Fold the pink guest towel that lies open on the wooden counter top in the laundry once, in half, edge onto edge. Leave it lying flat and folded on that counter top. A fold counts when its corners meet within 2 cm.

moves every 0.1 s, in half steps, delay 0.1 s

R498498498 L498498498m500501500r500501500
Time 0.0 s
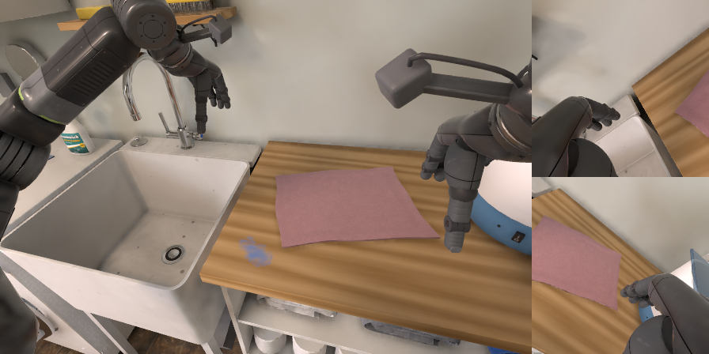C537 R548558310500600500526500597096t515488623i521606624m504606625r487607622l472604602e584551234 L469557381500600500474500403096t515512623i521394624m504394625r487393622l472396602e396547336

R499500504t500506501i500494501m500494500r500494500l500496502 L500500498t500494501i500506501m500506500r500506500l500504502
R502502512t500511501i500489501m500488500r500488500l500491504 L506504497500498500500t500489501i500511501m500512500r500512500l500509504
R509508527t500511501i500488501m500488500r500488500 L516512497t500488501i500512501m500512500r500512500
R517514544500498500500t500512500i500488500m500488500r500488500l500496502 L526520495500496500500t500487500i500512500m500512500r500512500l500504502
R525524564t500512500i500489500m500488500r500488500l501494503 L538532495500494500500t500488500i500511500m500512500r500512500l501506503
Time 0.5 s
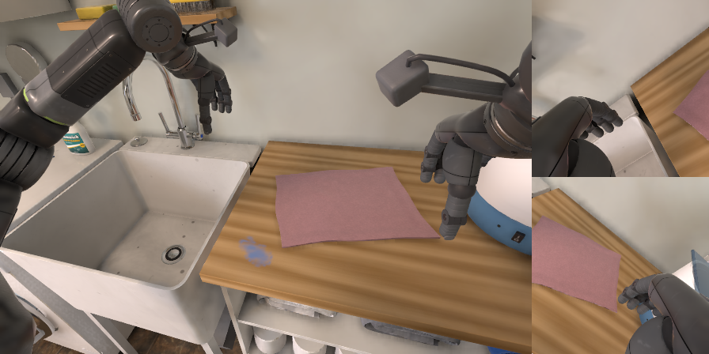C537 R549560313500600500526500597079t515500624i521593626m504594625r488594622l472596606e584551235 L471559381500600500475500403078t515500624i521407626m504407625r488406622l472404606e397547336

R532532581t500512500i500490500m500488500r500488500l501489503 L549542492500492500500t500488500i500510500m500512500r500512500l501511503
R538538592502498500500t500512500i500489500m500488500r500488500l500485502 L554548494500490500500t500488500i500511500m500512500r500512500l500515502
R539540596t500511500i500490500m500490500r500495500l500487500e494500544 L555550491502490500500t500499500i500503500m500503500r500505500l500509500
R537542595502498500500t500508499i500496499m500498499r500495500e491496547 L553554492502490500500t500491499i500505499m500502499r500505500l500507500
R537544595502496498500t500499500i500498500m500498500l500499500 L549556490500490498500t499500500i500503500m500503500l500502500
